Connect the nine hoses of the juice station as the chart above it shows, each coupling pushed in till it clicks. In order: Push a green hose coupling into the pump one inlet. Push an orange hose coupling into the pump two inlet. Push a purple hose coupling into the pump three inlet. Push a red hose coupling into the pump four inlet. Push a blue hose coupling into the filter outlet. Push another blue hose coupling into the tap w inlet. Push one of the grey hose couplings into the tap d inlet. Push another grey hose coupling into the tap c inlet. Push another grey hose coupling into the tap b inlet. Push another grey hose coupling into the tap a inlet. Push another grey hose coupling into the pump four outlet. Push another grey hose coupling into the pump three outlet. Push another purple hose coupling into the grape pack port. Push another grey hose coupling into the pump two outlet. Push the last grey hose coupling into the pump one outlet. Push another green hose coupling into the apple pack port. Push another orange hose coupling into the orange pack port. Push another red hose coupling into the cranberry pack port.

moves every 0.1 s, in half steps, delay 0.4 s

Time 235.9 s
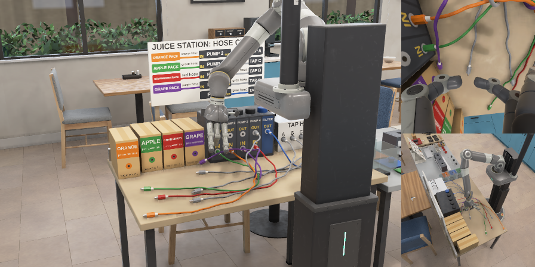C517 R510648689489599495518497402021t500476658i530622659m500521660r470623659e588507694

R492508495500496502500
hold
hold
hold
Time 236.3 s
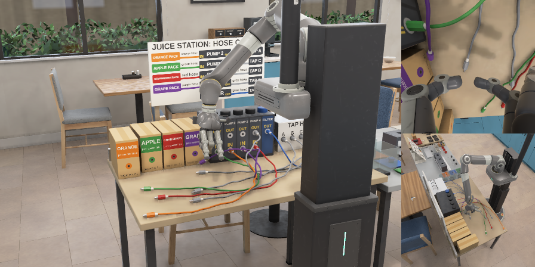C517 R502655685490599492529495404021t500476658i530622659m500521660r470623659e579517696

R500512500
R502526500
R504544502500498500500
R504556502500496500500
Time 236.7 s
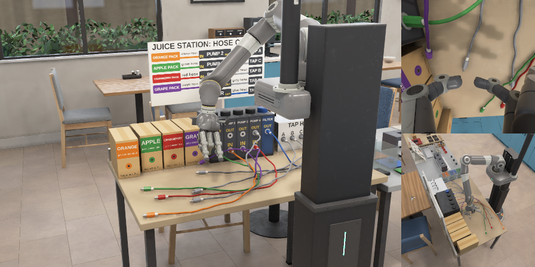C517 R502656685489599492530495405021t500476658i530622659m500521660r470623659e580518696

R504564502
R502562502502498500500e484550503
R502552502
R500542500
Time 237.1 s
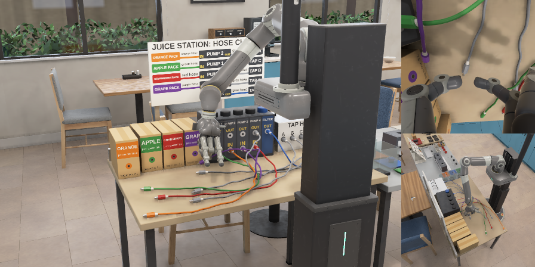C517 R503663685490599491531495405021t500476658i530622659m500521660r470623659e578522696

R502528500
R502516500
R500504500
hold
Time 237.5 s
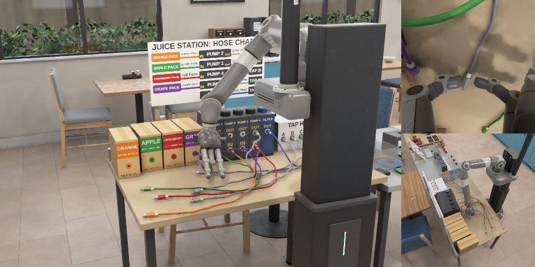C517 R503677686490599492532495405021t500476658i530622659m500521660r470623659e574533697

Rt500499500
hold
Rt500504500i500502498m500495500r500502498
hold
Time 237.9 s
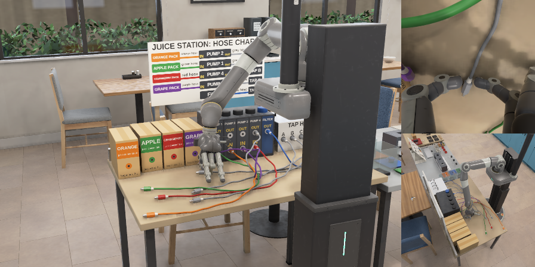C517 R503679686490599492532496405021t500477658i530622659m500521660r470623659e574535697

Rt500504500m500495500
Rt500504500i500503497m500495500
Rt500499500m500499500
Rt500504497i500502498m500490494r500501499
Rt500510494i500499501m500481488r500497502
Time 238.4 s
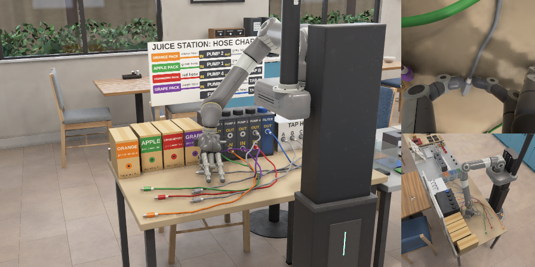C517 R503679686490599492532496405014t500480657i530621660m500517660r470622659e574535697

Rt500513492i500495504m500479486r500493505
Rt500511495i500492506m500484491r500491507
Rt500508497i500491507m500488494r500494505
Rt500509496m500485492
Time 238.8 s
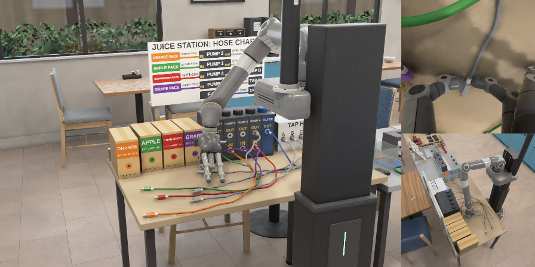C517 R503679686490599492532496405009t500481657i530620662m500513658r470620661e574535697

Rt500511495i500492506m500482490r500499501
Rt500513493m500479488r500498501
R500498502t500515492m500476485r500499501
R500492502t500516491i500493505m500474484
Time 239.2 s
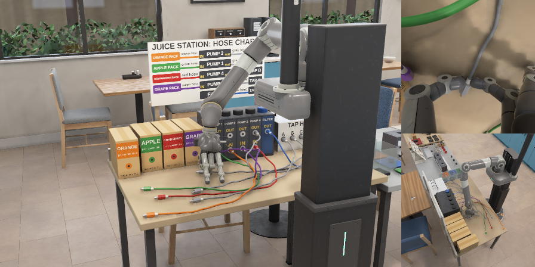C517 R503679686490599492532495405008t500482657i530616665m500513659r470609670e574535697

R500482502
R502468502t500516491m500474483
R508452505502506500500t500517491
R516438507502512498500e528450500
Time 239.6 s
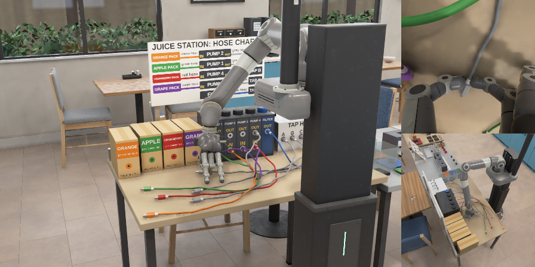C517 R503678686490599491532495405007t500482657i530613667m500513659r470605672e574535697

R525430510502518498500e532440496
R533428512504524498500e537430493
R539430513504528496500
R541436513504532496500
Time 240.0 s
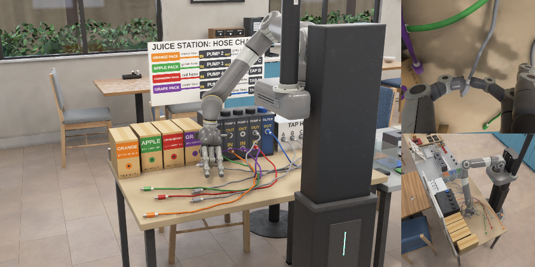C517 R504670686490599493529496404007t500483657i530608670m500513659r470606672e576528697

R541448515504534496500
R539460515504534494500
R537472515504534494500
R533482514504534494500
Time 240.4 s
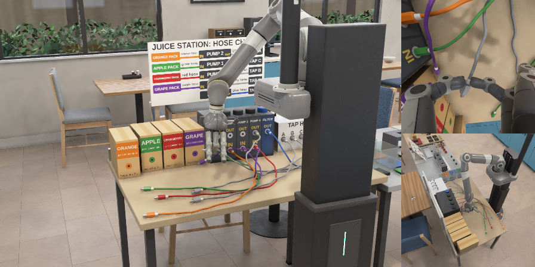C517 R513652690490600499506500400007t500483657i530608670m500513660r470606672e585510694

R533488514502536494500e514486495
R535490514502536494500e514490495
R535492514502534494500e510488495
R535492512503534492500e508488495
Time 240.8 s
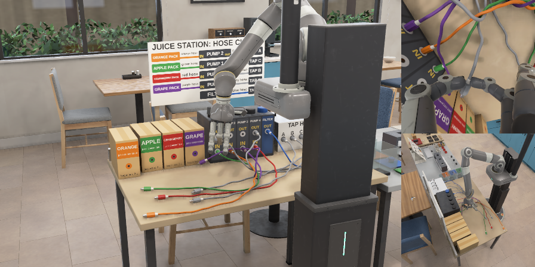C517 R521645693494600505480504402006t500483657i530608670m500513660r470606672e589501691

R535492514503534492500
R535492514502534494500
R539496515503534492500
R545500517501534492500
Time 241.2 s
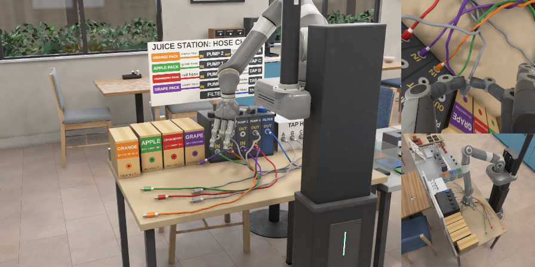C517 R529643696501600507454507411006t500483657i530608670m500513660r470606671e592498690

R549502521501534492500
R554502524500534494500e526504502
R552506528500530494500
R546512529500524494500
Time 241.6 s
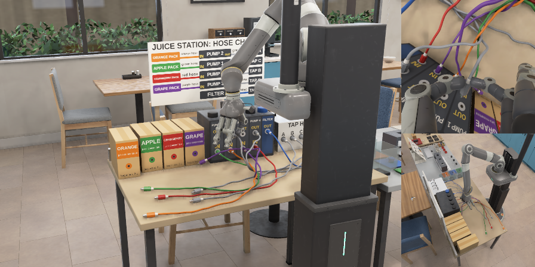C517 R537642699507599508435511425006t500483657i530608670m500513660r470606671e593497689

R530516530500518496500
R516518531500512498500
R506518530500506498500
R498518526
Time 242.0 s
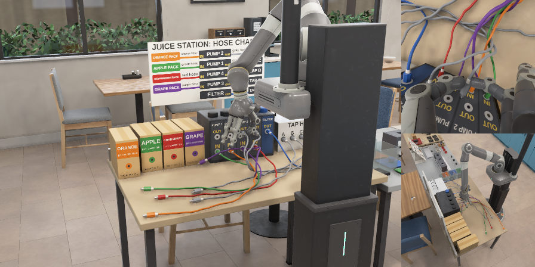C517 R549643705513599506419514443006t500483657i530608670m500513660r470606671e599497690

R495514518500500500500
R495508512
hold
R500500502
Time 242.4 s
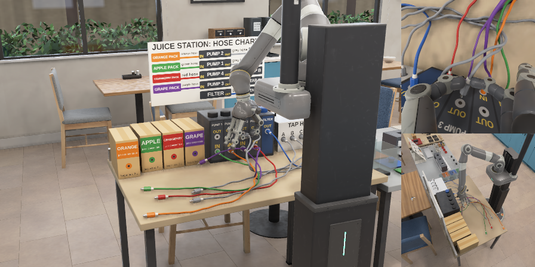C517 R551648712515599505415515449006t500483657i530608670m500513660r470606671e599502692

hold
hold
hold
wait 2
R500500506500496500500
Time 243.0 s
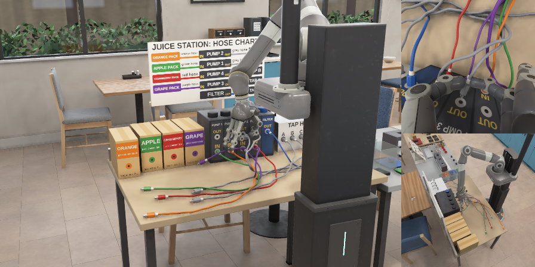C517 R551649714515599505415515449006t500483657i530608670m500513660r470606671e599503692

R499498510502490502500
R499500514502490502500
R499500516500490502500
R497502512
R497504508
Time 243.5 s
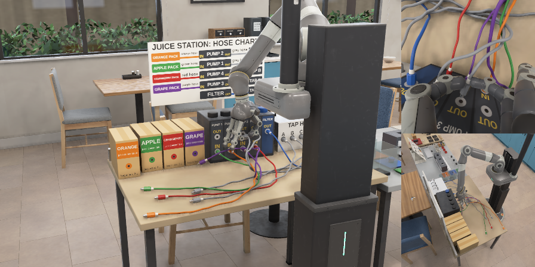C517 R551649715514599506417515446006t500483657i530608670m500513660r470606671e599503692

R496504506e500510504
R495502508502500500500e502508502
R497500510508500503500
R499498508512500507500
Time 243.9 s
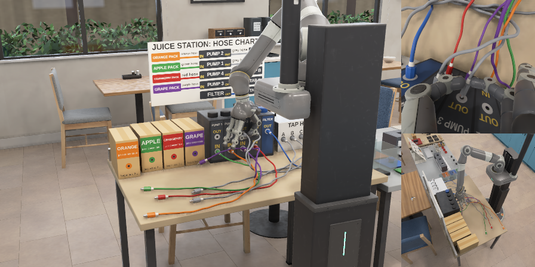C517 R550649718513599506419514443006t500483657i530608670m500513660r470606671e599504692

R497498508511500509500
R497496508510502507500
R498496506506500504500
Rt500517490m500472482
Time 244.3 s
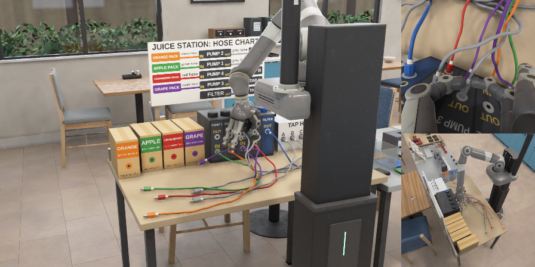C517 R550650719511599511419515444006t500484657i530608670m500513660r470606671e600504692

hold
hold
R498496506
R497496508
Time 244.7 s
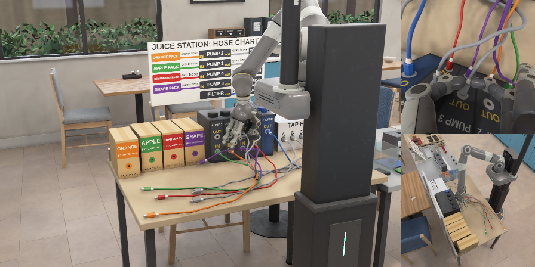C517 R549650720508599515418515445006t500484657i530608670m500513660r470606671e601503692

R497494510
R495494512
R495496516
R495496518
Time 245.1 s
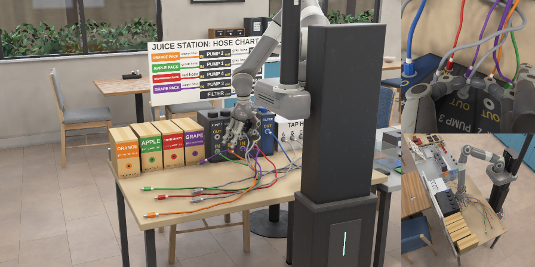C517 R549650720508599515418515445006t500484658i530608670m500514660r470606671e601503692

R495496520
R493496518
hold
hold
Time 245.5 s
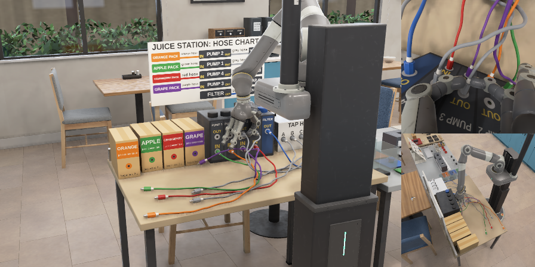C517 R549649721508599515418515445006t500484658i530608670m500514661r470606671e601503692

R497498508
R498498502
R500496500t500511493i500504497m500480487r500505496
Rt500500497i500506496m500496495r500514490
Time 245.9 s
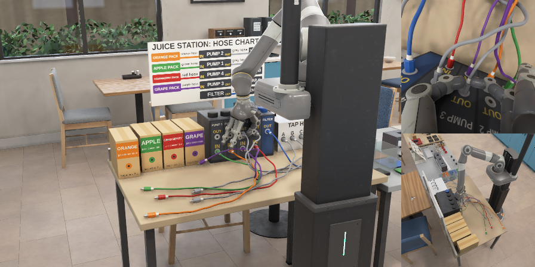C517 R549649722508599515418515445006t500484658i530608670m500514661r470606671e600503692

Rt500491500i500513489m500508499r500513490
R500498502t500490501i500512490m500510500r500511492
Rt500491501i500510492m500510501
Rt500496500i500506495m500505500r500505496
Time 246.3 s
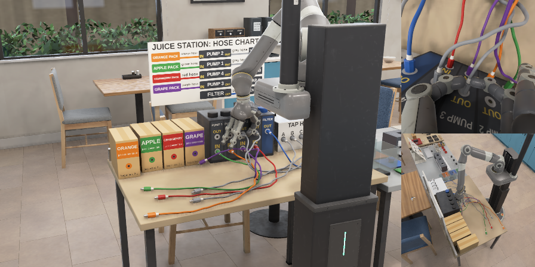C517 R549649721507599515418515445007t500483658i530611668m500514660r470609670e600503692

Rt500499500m500501500r500505496
Rr500505496
Rr500505495
hold
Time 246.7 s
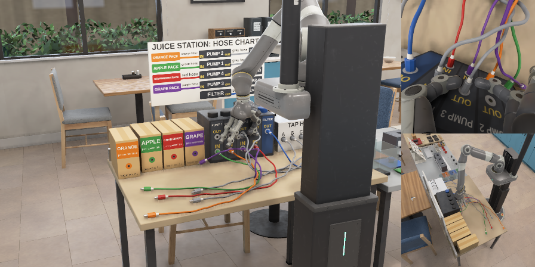C517 R549649722507599515418515445026t500474658i530623658m500524660r470617663e601503692

hold
R500496498
R498490496
R501480492
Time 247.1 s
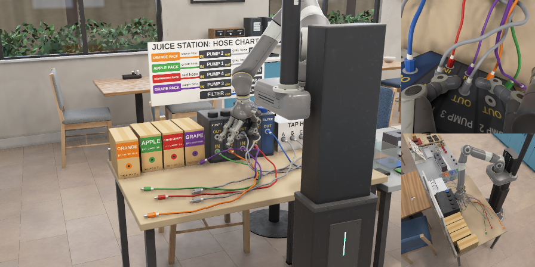C517 R549649722507599515418515445026t500474658i530625657m500524660r470623659e601503692

R503470484
R504464472
R504460466500498500500t500496500m500504500
R503464460498492500500t500488502m500513503e517466481
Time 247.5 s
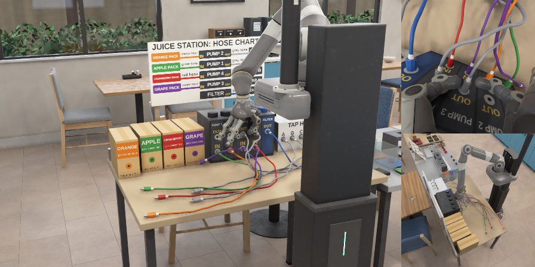C517 R549647721507599516418515445026t500474658i530625657m500524660r470624657e601500691

R501470458496486502500t500486509m500520516e519472483
R497480462496480504500t500477517m500523517
R486490465494474504500t500472515m500525512
R480496471494470502500t500470509m500525504
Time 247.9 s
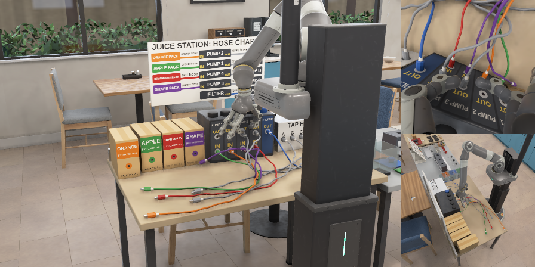C517 R549639715507598516419515443030t500472658i530625657m500526660r470624657e602494688

R478500476492468503500t500471503m500526501
R475502478492466503500t500476500m500525500
R473504478492466503500m500517499
R469508478492466501500t500490499e497518512
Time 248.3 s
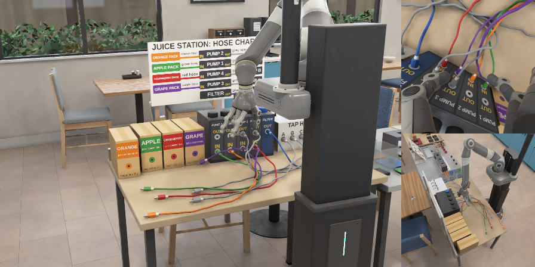C517 R547636706502599513430511430088t500445675i530625657m500556678r470624657e605489685

R467510478492466501500t500493499e495524514
R465514480492466501500e489524513
R465516482492466501500t500498500e483528515
R463516481492466499500e481530517
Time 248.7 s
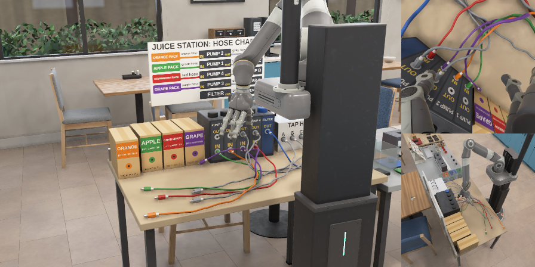C517 R542636701497600507451505413144t500417677i530625657m500584678r470624657e604490685

R463518479492466499500
R463518477492466499500
R463518477492466499500
R461522479494466498500
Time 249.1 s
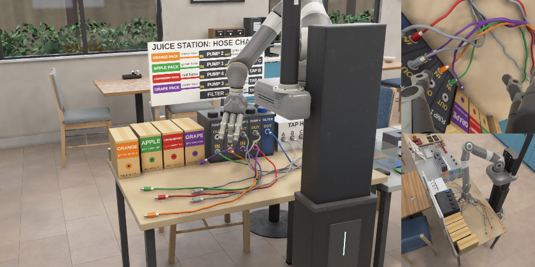C517 R533640696496600499479498402150t500412676i530625657m500585678r470624657e601497689

R463526481494466498500
R465532488492468497500
R466534494494470498500
R468534498496474498500
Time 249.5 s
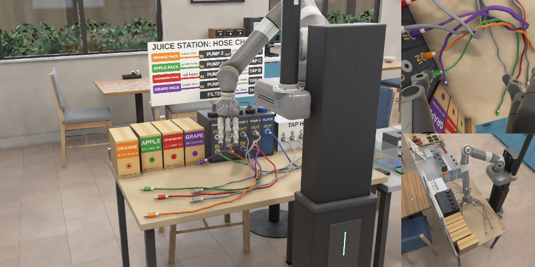C517 R525644691498600493505493400150t500412676i530625657m500585678r470624657e594504693

R472530502496480498500
R479522507498486498500
R487514509500490498500
R493506508500496500500
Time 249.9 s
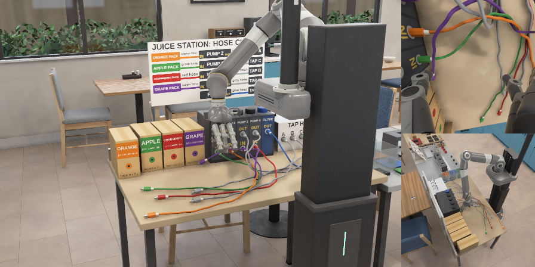C517 R518651689502599488526488404150t500412676i530625657m500586678r470624657e587511695

hold
hold
hold
R498508506e502510502
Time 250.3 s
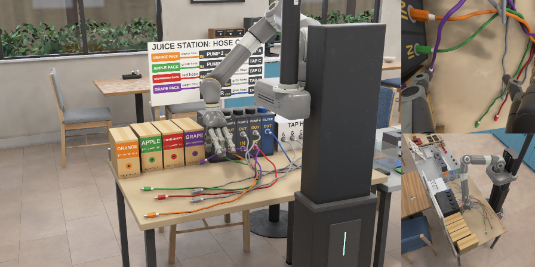C517 R514655691505599487536486408150t500412676i530625657m500586678r470624657e580517696

R493518512e496520504
R491528515e492532505
R491536515
R495540510
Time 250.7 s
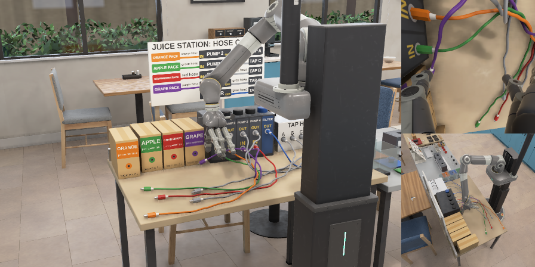C517 R513656691505599487535486408150t500412676i530625657m500586678r470624657e580518696

R498538506
R500532502
R500528500
R500522496
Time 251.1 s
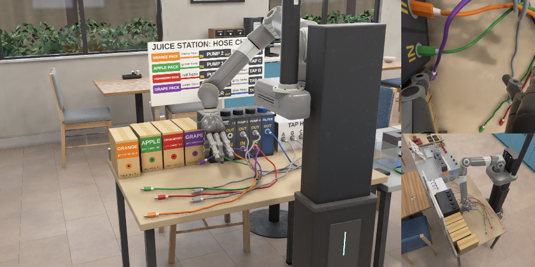C517 R512662694505599487535486408150t500412676i530625657m500586678r470624657e579524697

R503516490
R507508480
R508500470
R507498458
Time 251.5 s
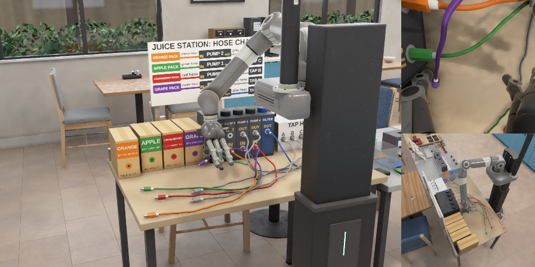C517 R512669694505599487535486408150t500412676i530625657m500586678r470624657e577529697

R506500448e492492497
R504502442e490494497
R502500440e488494497
R504498440e488496497
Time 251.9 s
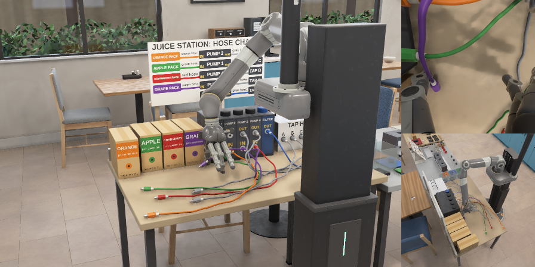C517 R513671688505599487535486407150t500412676i530625657m500586678r470624657e576529697

R504500440e482492495
R504500440e482492495
R504496444e482494495
R501486464e494488498
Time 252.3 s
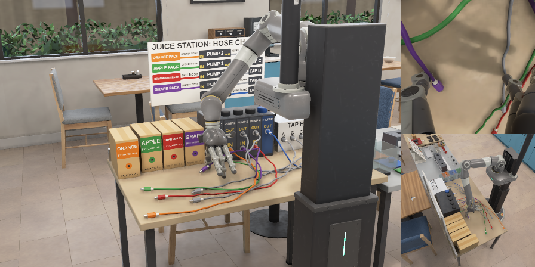C517 R514671676505599487535486407150t500412676i530625657m500586678r470624657e574528696

R497472486
R496454502
R491446513500498502500t500504500m500495500
R484456529502494506500t500512500m500488500
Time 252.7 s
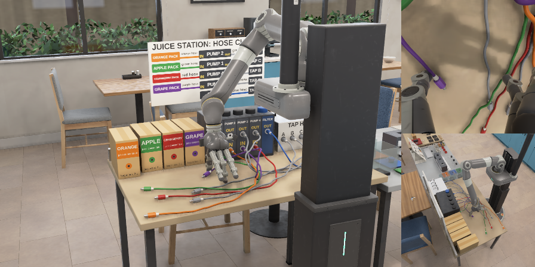C517 R514670664505599487535487407150t500412676i530625657m500586678r470624657e570525695

R479474543501492510500m500488500
R472488550501490514500t500509499m500488500e528502506
R470496552503488516500t500506499m500488500e528512508
R475500542503490512500t500505500m500488500e518510505
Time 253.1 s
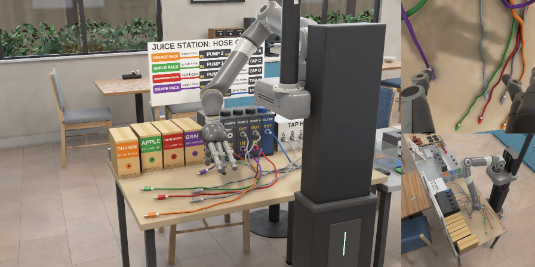C517 R512660666503599488538488408139t500417677i530625657m500579678r470624657e573517694

R484500531503494508500t500506500m500488500e512504503
R491498517502498506500t500508500m500488500e512504503
Rt500509500m500488500
Rt500510500m500488497
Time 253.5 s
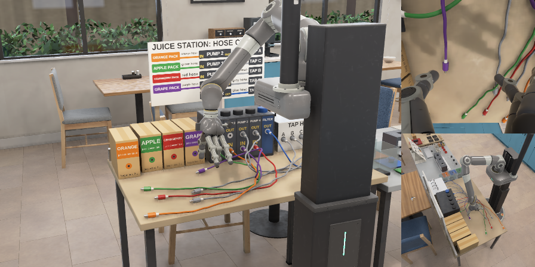C517 R506658677494599490546494411114t500427676i530625657m500564678r470624657e578518696

Rt500510499m500488491
Rt500510499m500487485
Rt500510500m500488486
Rt500510500m500489491
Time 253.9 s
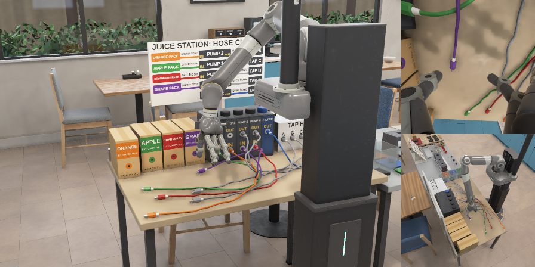C517 R505658679491599490547495412093t500434676i530625657m500551678r470624657e579519696

Rt500512494m500490496
Rt500512489m500494499
Rt500512485m500495500
Rt500512487m500495500
